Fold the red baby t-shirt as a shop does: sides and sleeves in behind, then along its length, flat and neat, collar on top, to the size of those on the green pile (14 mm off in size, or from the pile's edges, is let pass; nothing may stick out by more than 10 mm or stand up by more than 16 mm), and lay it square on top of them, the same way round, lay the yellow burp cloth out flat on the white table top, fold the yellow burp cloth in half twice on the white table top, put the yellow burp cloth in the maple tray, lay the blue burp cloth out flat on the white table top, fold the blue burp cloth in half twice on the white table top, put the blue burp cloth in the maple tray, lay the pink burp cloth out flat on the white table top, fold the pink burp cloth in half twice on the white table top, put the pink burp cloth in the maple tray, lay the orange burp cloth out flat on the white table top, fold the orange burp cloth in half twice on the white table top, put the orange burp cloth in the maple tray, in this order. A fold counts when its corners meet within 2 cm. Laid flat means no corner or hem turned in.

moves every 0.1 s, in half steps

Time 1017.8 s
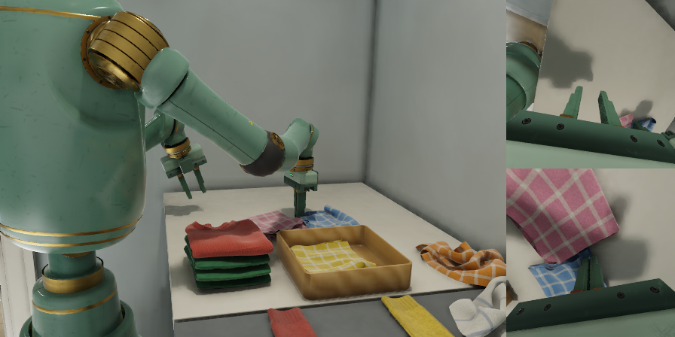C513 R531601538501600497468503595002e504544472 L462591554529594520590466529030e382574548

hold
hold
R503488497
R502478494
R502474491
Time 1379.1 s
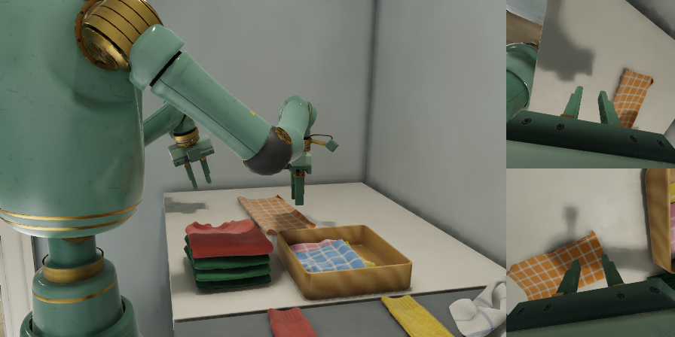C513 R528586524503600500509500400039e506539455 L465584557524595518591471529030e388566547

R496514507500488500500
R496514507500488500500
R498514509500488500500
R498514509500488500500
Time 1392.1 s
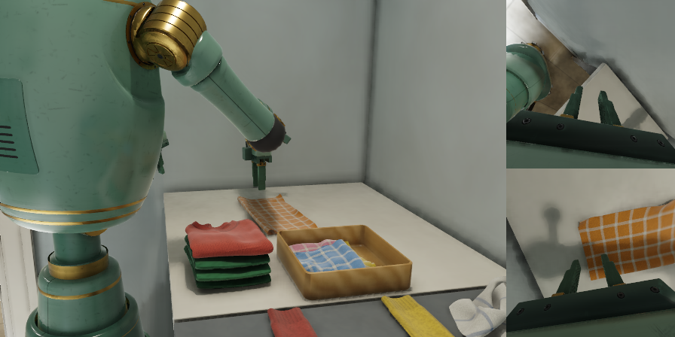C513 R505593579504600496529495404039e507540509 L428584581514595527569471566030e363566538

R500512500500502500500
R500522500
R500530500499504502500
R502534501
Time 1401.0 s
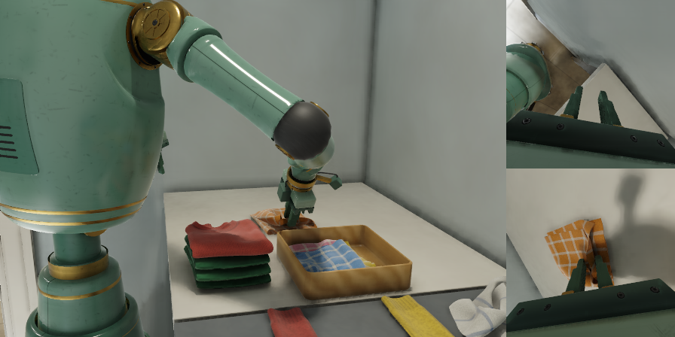C513 R524598523488589545526547415019e519526431 L428584581514595527569471566030e363566538

R507500482475500492505
R507502480475500492500e511498517
R507502480477500493500
R507500480478500492500
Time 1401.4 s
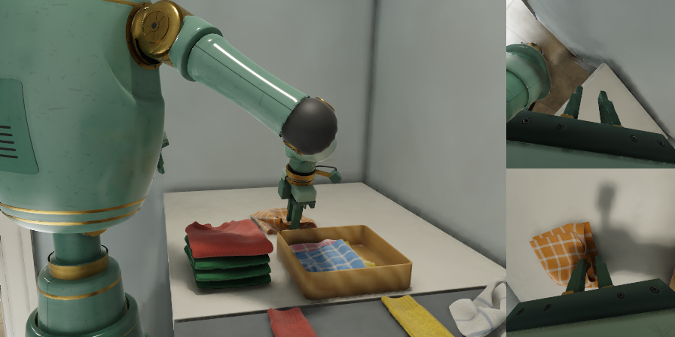C513 R525599519493596528528529408024e522525434 L428584581514595527569471566030e363566538

R505502478480500493500
R505502478481500494500
R504500480483500496500
R503494481487500497500
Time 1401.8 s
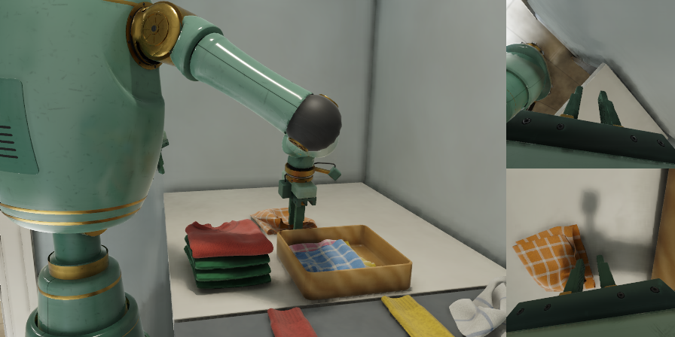C513 R526599515497599516528516405024e524524437 L428584581514595527569471566030e363566538

R503488484493500496500
R502484488494498498500
R501480490496498499500
R498478493
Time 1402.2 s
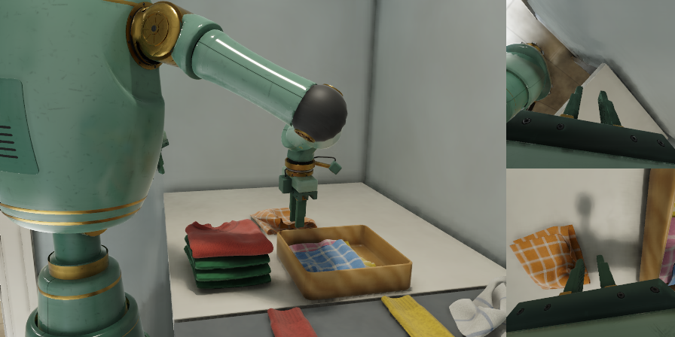C513 R527596512499599511529511405024e526520437 L428584581514595527569471566030e363566538

R495476496
R493474496502500501500
R490472494
R491472495
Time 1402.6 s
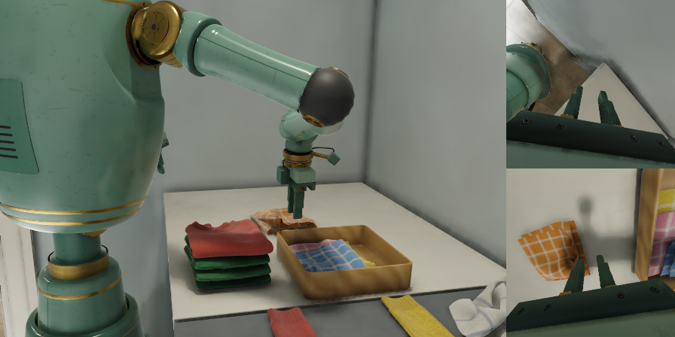C513 R525589511499599512529512405024e529513436 L428584581514595527569471566030e363566538

R491476498502500501500
R496486499
hold
hold
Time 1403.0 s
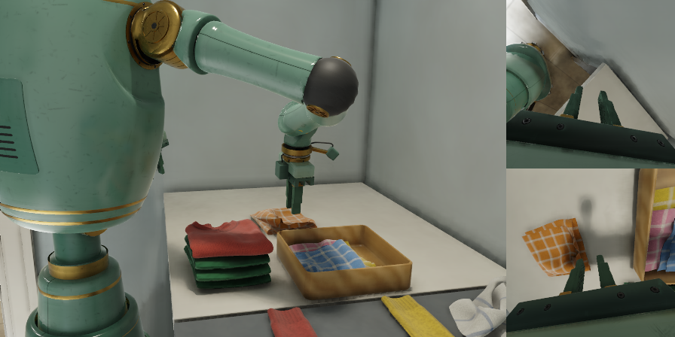C513 R524587511498599512529512405024e530509435 L428584581514595527569471566030e363566538

R500498503498508499500
R499496504497514500500
R499496504497516500500
R499496504497520500505
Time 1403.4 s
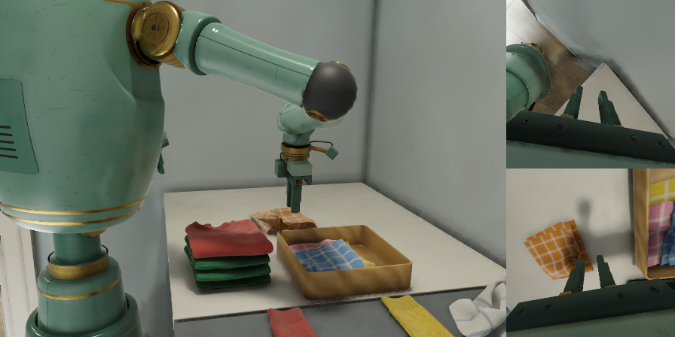C513 R524586512499599511519511402025e530511436 L428584581514595527569471566030e363566538

R498496506496522502500
R499498507496522502500
R499498507496524502500
R498496509494526500505
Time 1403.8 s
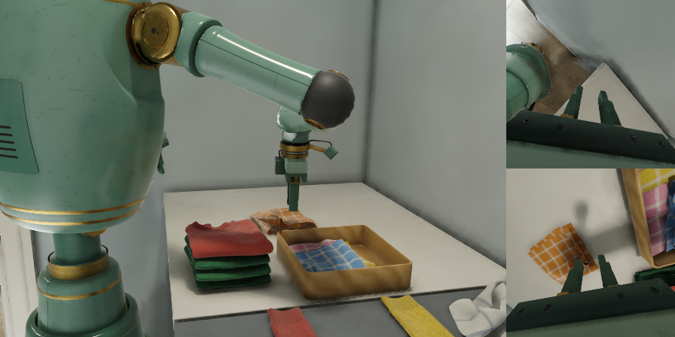C513 R524586513500600508501508400034e530515438 L428584581514595527569471566030e363566538

R498496509496528499500
R498496509496528502500
R499496510496528502500
R498496512494530500505e496526517
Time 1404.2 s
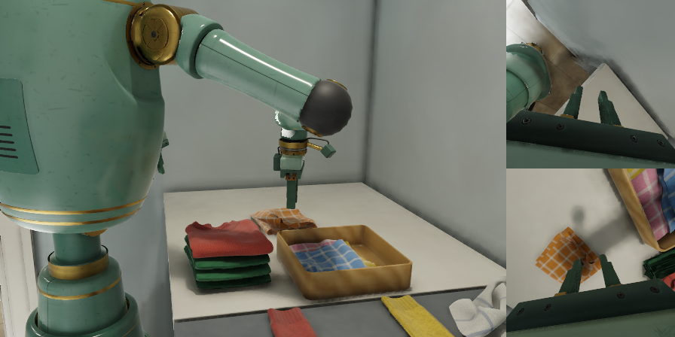C513 R524585515500600504479504402039e529518441 L428584581514595527569471566030e363566538

R498498512494532500500
R498500512494532500504
R498500512496530502500
R495500512499530502504
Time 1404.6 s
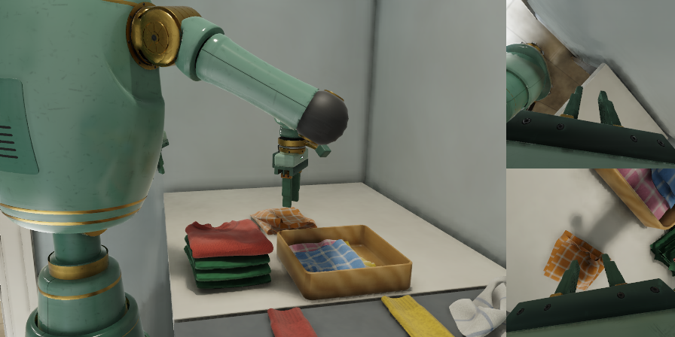C513 R524585518500600500456500410047e529523446 L428584581514595527569471566030e363566538

R498498512498532499500
R497500513498532499504
R497502513500532500500
R498502514502530501504
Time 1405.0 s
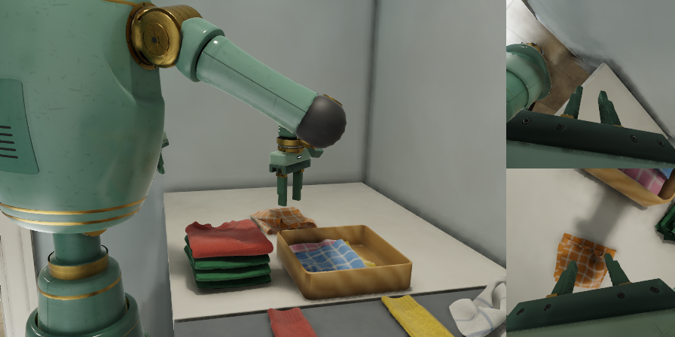C513 R523585521500600500435500424055e529525449 L428584581514595527569471566030e363566538

R498502514500530500500
R497502516500530500500
R498502514500528500500
R498502514500526500506
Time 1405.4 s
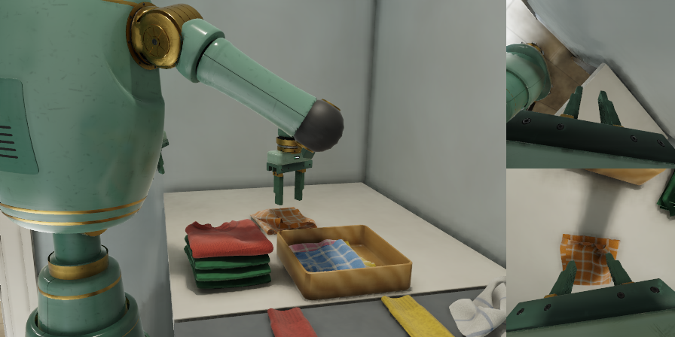C513 R523586524500600500421500439055e529527452 L428584581514595527569471566030e363566538

R497502513500524500500
R498502512500524500500e494514510
R498502512501522498500
R498502512501520498504
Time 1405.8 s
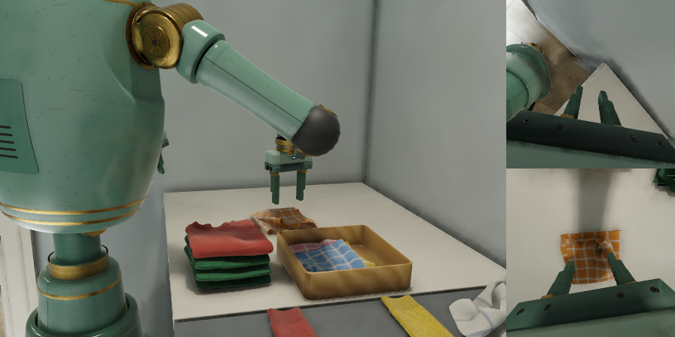C513 R522587527500600500410500456065e527530455 L428584581514595527569471566030e363566538

R499502510500518500500
R498502509500514500500
R498500506500508500500
hold
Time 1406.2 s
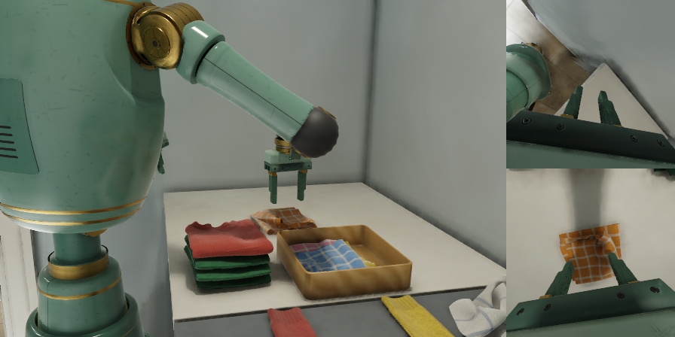C513 R522587529500600500407500464065e527531457 L428584581514595527569471566030e363566538

hold
R504502501500500500496
R506504502
R506506505500502500496
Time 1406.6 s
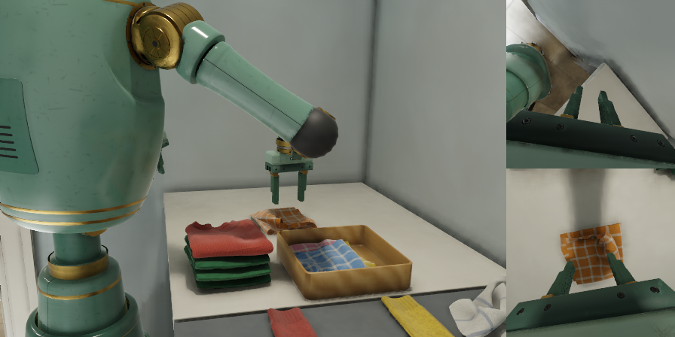C513 R523588529500600500406500465057e527531457 L428584581514595527569471566030e363566538

R506508505
R506512505501502498496
R506514502
R504514501500502500496
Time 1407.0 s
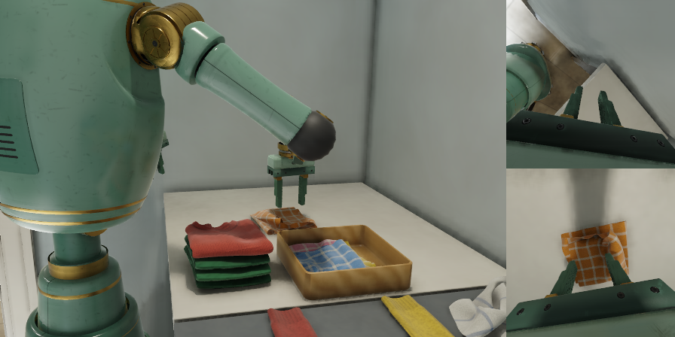C513 R524591530500600500406500466049e526533458 L428584581514595527569471566030e363566538

R503516503
R502522501500500500496
R500526500
R500526500501500498496
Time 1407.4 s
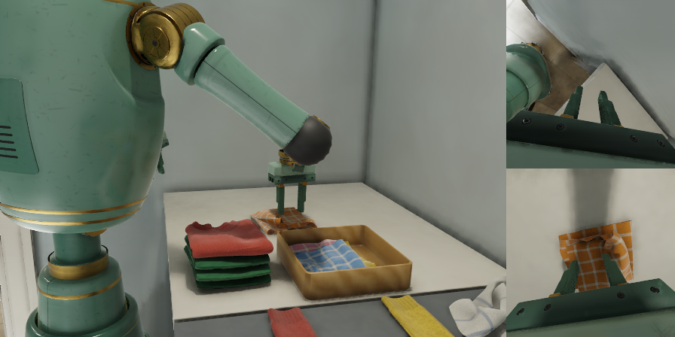C513 R525595531500600500406500466045e525535458 L428584581514595527569471566030e363566538

R500524500
R497516497502502501496
R497508495
R495502493500500500497
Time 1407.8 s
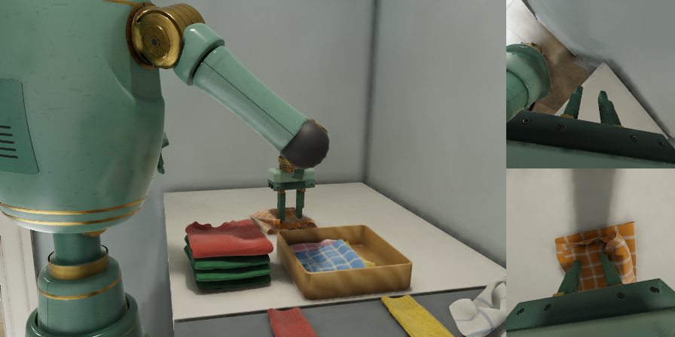C513 R525599530500600501406500467037e523537458 L428584581514595527569471566030e363566538

R494500492500500500509
R493502489
R493502486500500500514
R496502486
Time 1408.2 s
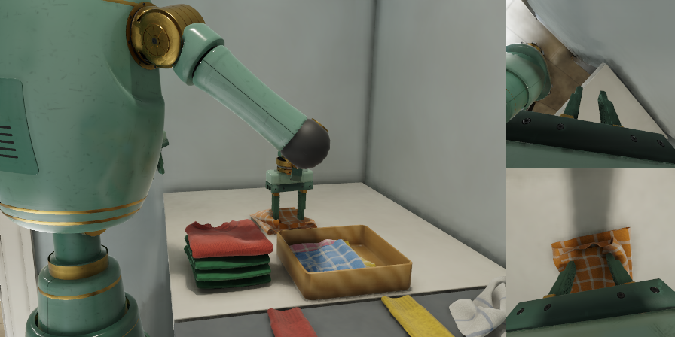C513 R523600527500600501406500467057e523536456 L428584581514595527569471566030e363566538

R496502489500500500511
R496502489
R498502487500500500510
R498502487
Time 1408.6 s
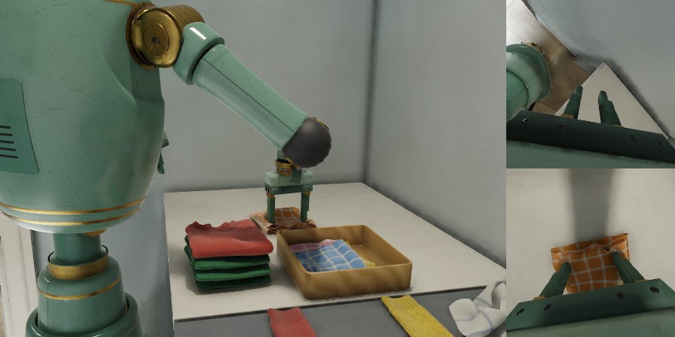C513 R523600525500600501406500467078e524535453 L428584581514595527569471566030e363566538

R498502487500500500508
R499500489e496500489
R501500490500500500506
R501502490
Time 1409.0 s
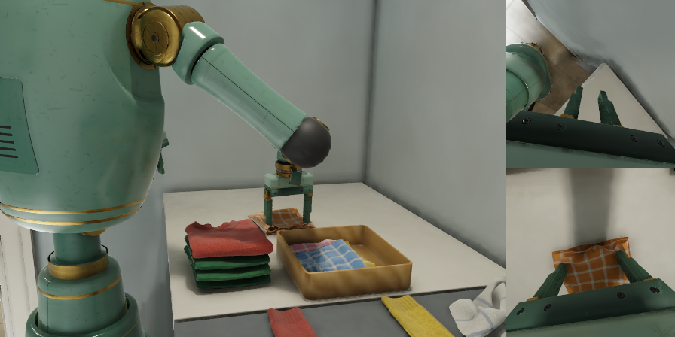C513 R522601522500600501406500467092e523535451 L428584581514595527569471566030e363566538

R502502491500500500506
R501500493
R501500493500500500504
R501502493
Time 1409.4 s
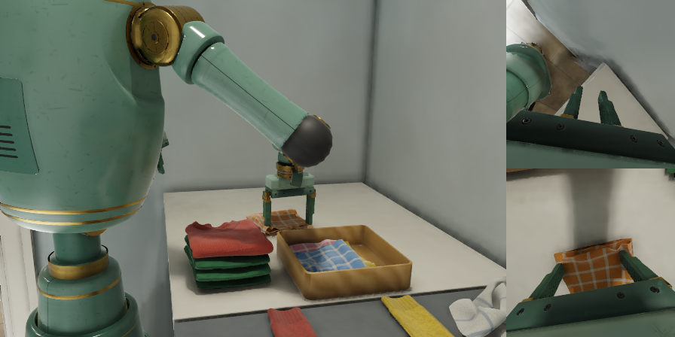C513 R523601521500600501406500467102e523534449 L428584581514595527569471566030e363566538

R502500494
hold
hold
hold
R500494500
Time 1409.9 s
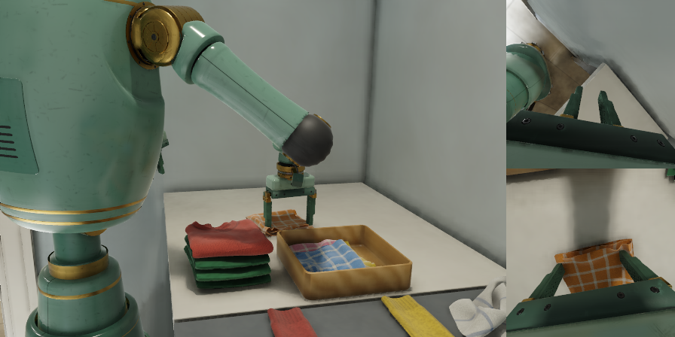C513 R523601520500600501406500467102e523533449 L428584581514595527569471566030e363566538

R500490500498498499496
R499486502
R497486503500500500496
R496490502
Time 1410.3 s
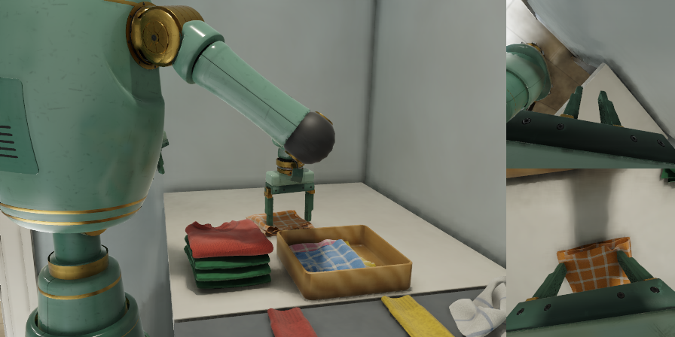C513 R523598521501600500406501466094e524532449 L428584581514595527569471566030e363566538

R495494503
R492498504
R490500505500500500496
R490500505
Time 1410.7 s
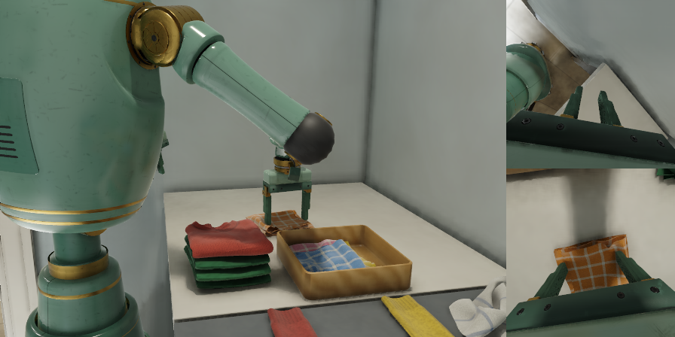C513 R521598522501600500406501466090e524533450 L428584581514595527569471566030e363566538

R493502502500500500496
R498508499
R500512497500500500496
R501510496
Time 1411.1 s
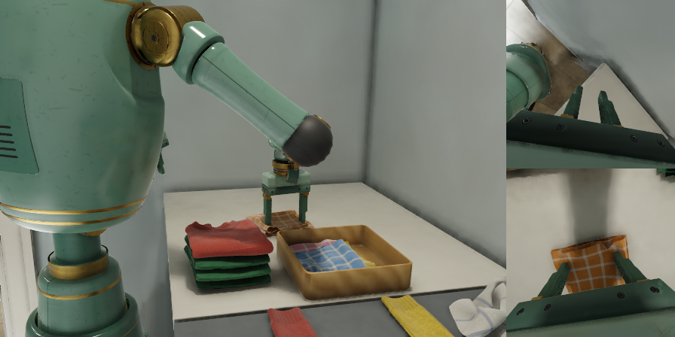C513 R521600522500600500406500466082e524534450 L428584581514595527569471566030e363566538

R502506494500500500496
R505502491
R506500490
R508500488
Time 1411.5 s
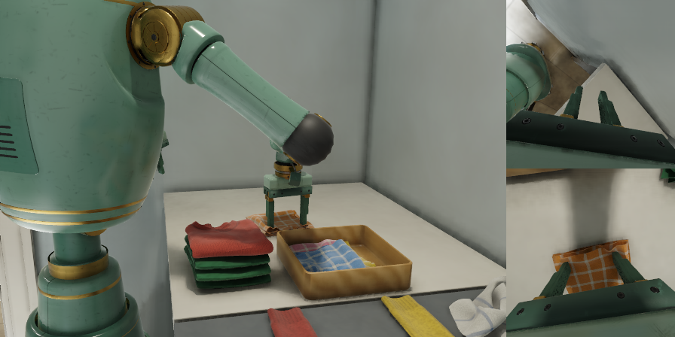C513 R522601520501600500406501466078e524533449 L428584581514595527569471566030e363566538

R508500488
R506500490
R505500491500500500506
R505500491
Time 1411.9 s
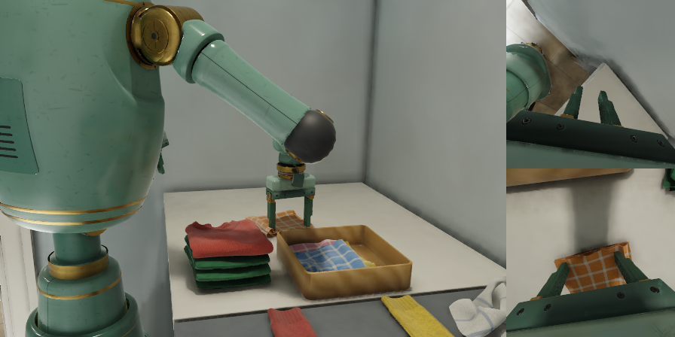C513 R523601518500600500406500466084e524531447 L428584581514595527569471566030e363566538

R504500493
R502500494
R501500496
R500500497
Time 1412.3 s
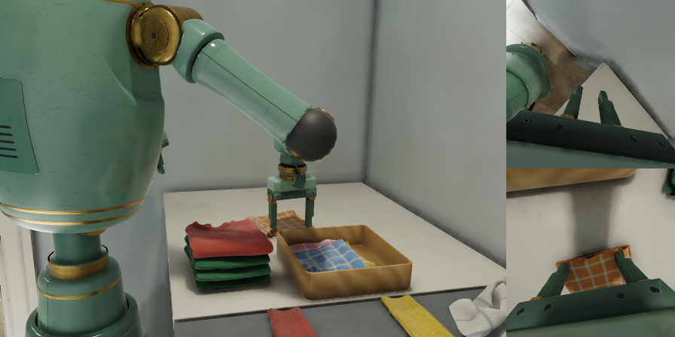C513 R524601516501600500406501466084e524530446 L428584581514595527569471566030e363566538

hold
hold
R501502498
R500504497
R500504497499502502500
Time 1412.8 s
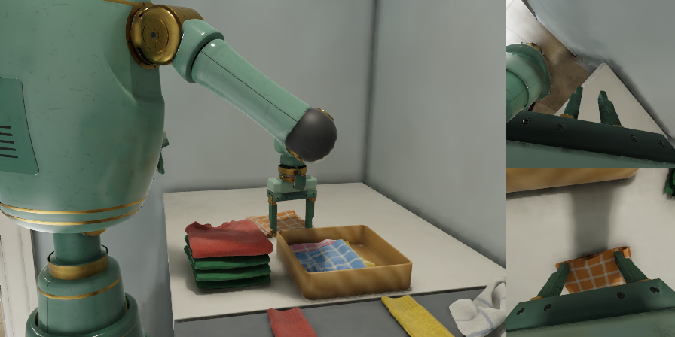C513 R524602516500600500406500467084e524530445 L428584581514595527569471566030e363566538

R500504497
R500506497
R500506497
R500498500
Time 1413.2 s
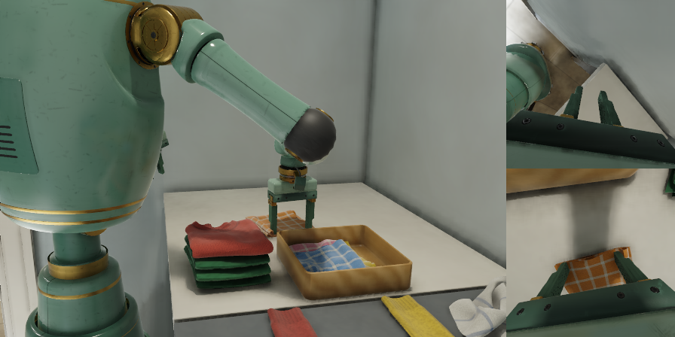C513 R524602516500600500406500467084e524530445 L428584581514595527569471566030e363566538

hold
hold
R498500499
hold
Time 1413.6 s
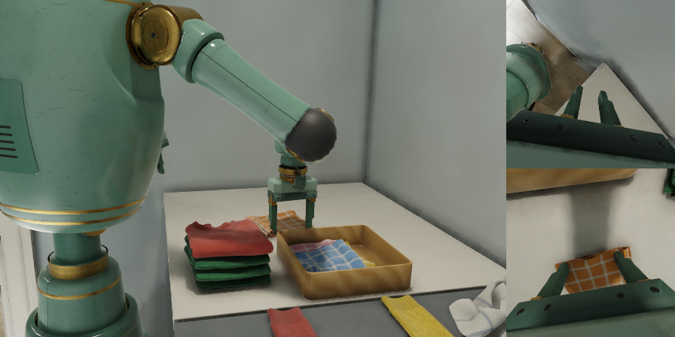C513 R524602516500600500406500467084e524530446 L428584581514595527569471566030e363566538

hold
R498488499
R498476499
R502470501503498500500
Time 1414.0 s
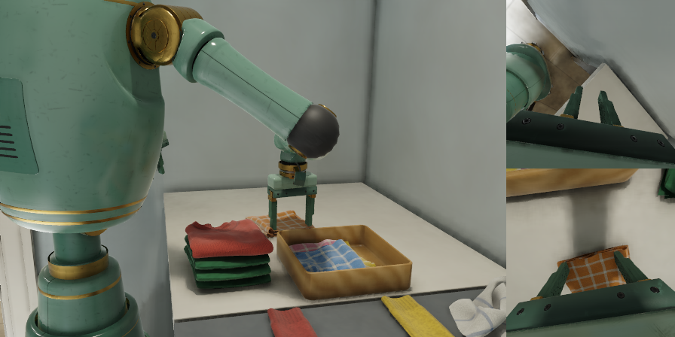C513 R524599516500600500406500467084e525529445 L428584581514595527569471566030e363566538

R502468501503498500496
R505468507500500500500
R508470515500500500496
R512474526
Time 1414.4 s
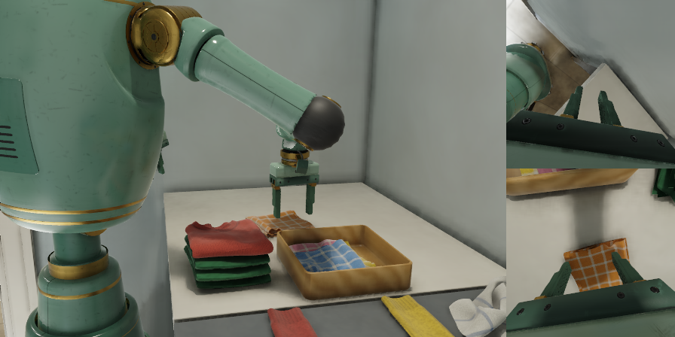C513 R526592518500600501406501466075e528525446 L428584581514595527569471566030e363566538

R513478534500500500496
R514482543
R514486546500500500496
R514490543
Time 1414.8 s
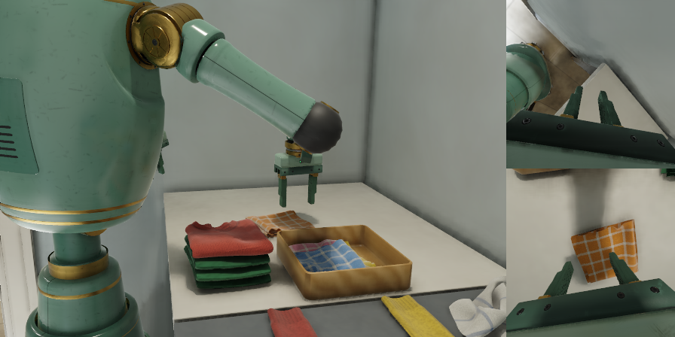C513 R529588527500600501406500466067e528528454 L428584581514595527569471566030e363566538

R510494537500500500496
R506496521
R502498507500500500496
hold
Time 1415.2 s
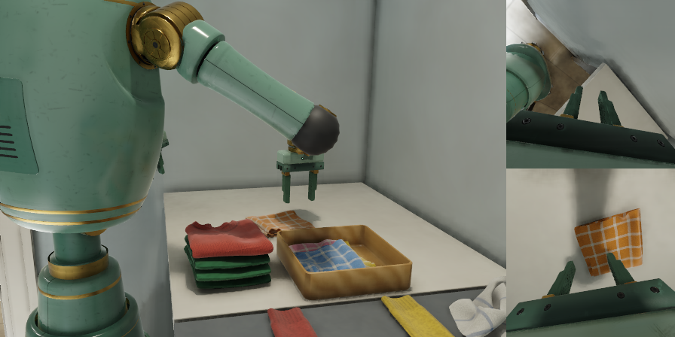C513 R530588532500600500406500466059e528530459 L428584581514595527569471566030e363566538

R500500500500500500496
hold
R498498499501500498496
R498498499
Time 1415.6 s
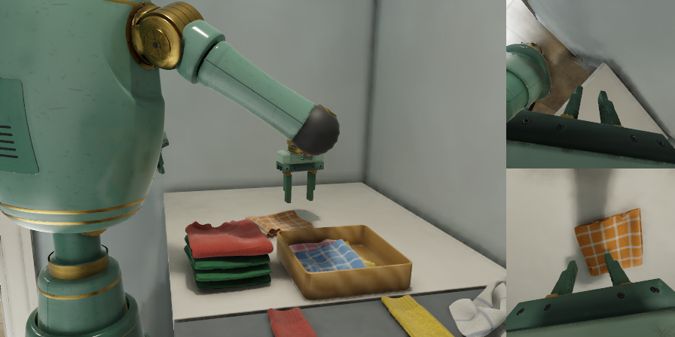C513 R530588531500600501406500466051e528530459 L428584581514595527569471566030e363566538

hold
hold
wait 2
R500500500500500500503
hold
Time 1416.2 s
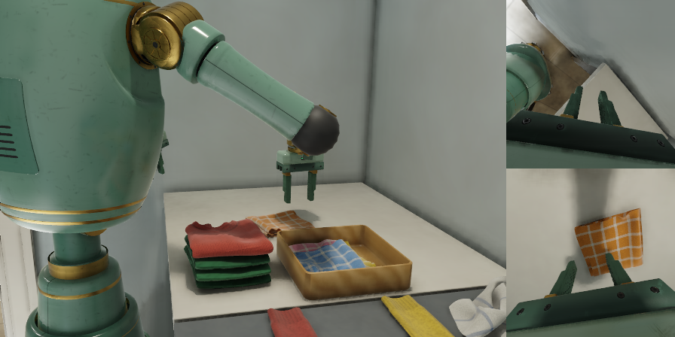C513 R530588531500600501406501466054e528530459 L428584581514595527569471566030e363566538

R500498500500500500496
hold
hold
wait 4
R496500502500494500500
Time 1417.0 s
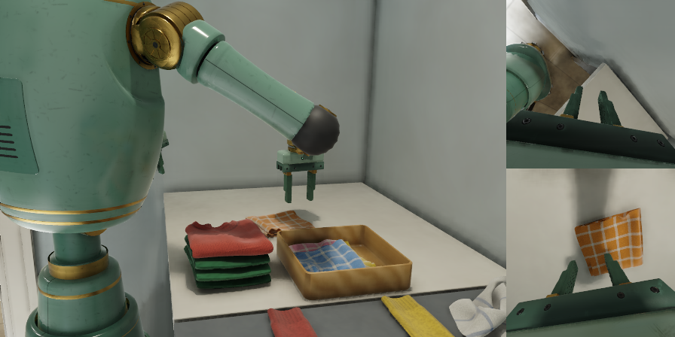C513 R530588532500600501406501466051e528530459 L428584581514595527569471566030e363566538

R495500503500486500500
R493500505500482500500
R490500505500480500500
R489500507500480500500e494512508
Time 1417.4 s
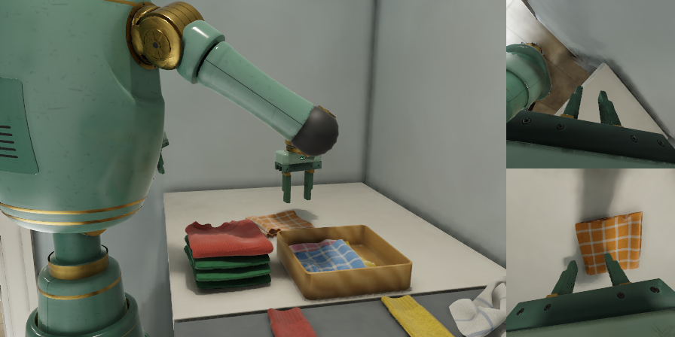C513 R529588532500600501410500456051e528531460 L428584581514595527569471566030e363566538

R488500508500478500500
R488500508498476499500
R489500509498474499500
R488502508500472500500
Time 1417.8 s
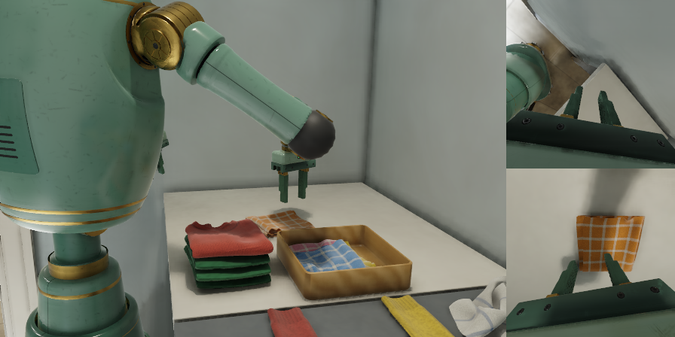C513 R526588535500600500421500439051e527533462 L428584581514595527569471566030e363566538

R489502507500470500500
R486500507500470500500
R485500508500470500500
R485502508500468500500
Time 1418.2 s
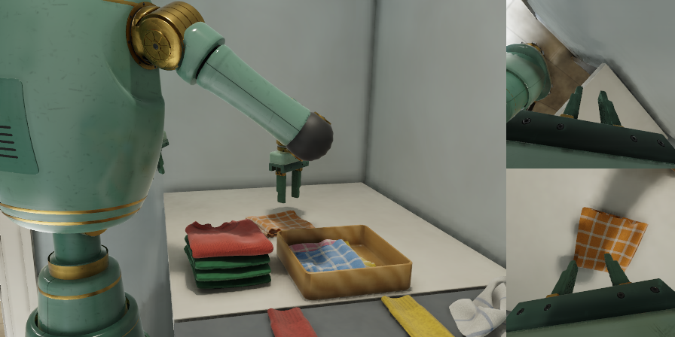C513 R523588536500600500437500422051e526534464 L428584581514595527569471566030e363566538

R488502508500468500500
R489500507500468500500
R488502505500468500500
R485504506497468500500
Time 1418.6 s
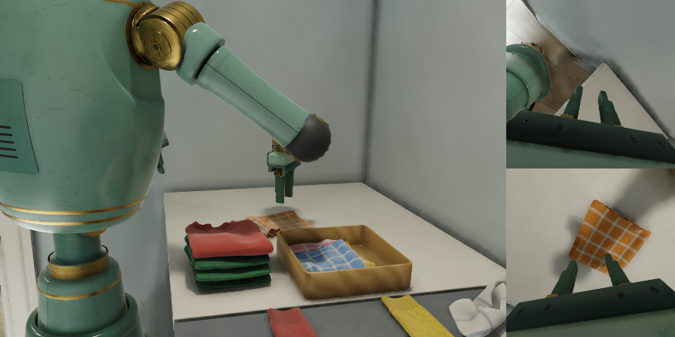C513 R521589538500600500459500409051e525535466 L428584581514595527569471566030e363566538

R486504507497468500500e491512511
R489504507498468499500
R489504504498468499500
R489504504497468500500
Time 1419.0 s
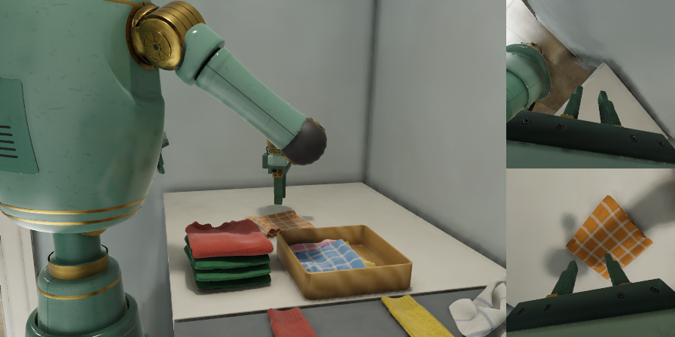C513 R518590539501600498483498401051e524537468 L428584581514595527569471566030e363566538

R488508505497468500500
R488510505497470497500
R488508505497472497500
R490506505498472499500
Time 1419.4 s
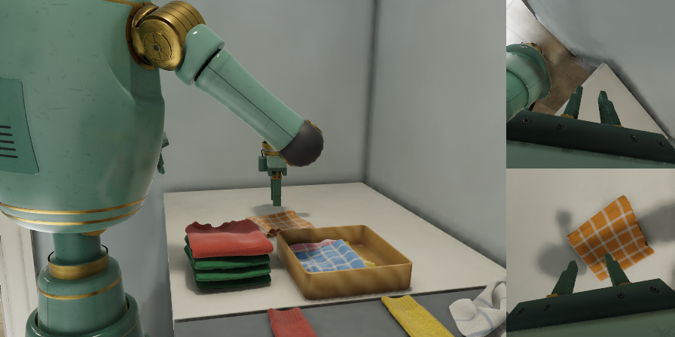C513 R515592541503600496506496400051e523539471 L428584581514595527569471566030e363566538

R492506504498474499500
R492508504497476500500
R493508502497476500500
R494508500498478499500
